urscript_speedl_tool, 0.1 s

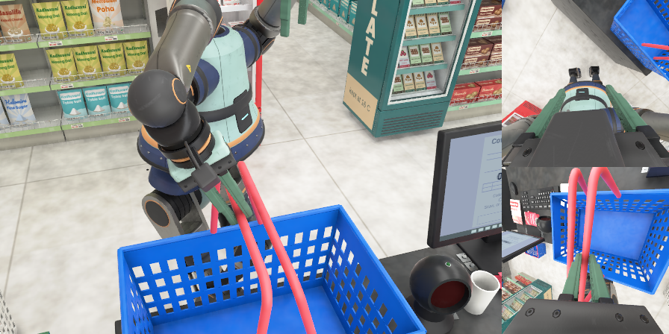R -17 454 490, 40 91 12, -87 42 -25, 14. L 95 323 949, 0 100 0, -48 0 -88, 80. Camera 874, 0 60 80, 100 0 0

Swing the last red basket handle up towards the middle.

speedl(in_tool([0.000, 0.000, 0.000, 0.00, 0.00, 0.00]), a=5) # right
rq_move(217) # right
speedl(in_tool([0.000, 0.000, 0.000, 0.00, 0.00, 0.00]), a=5) # left
rq_move(0) # left
